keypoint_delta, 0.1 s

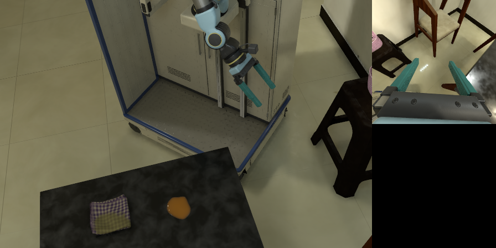R 153 1013 925, 58 71 -41, -58 0 -82, 80. Camera 1950, -8 77 63, 99 10 0

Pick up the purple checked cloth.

R464501474491507476468507495
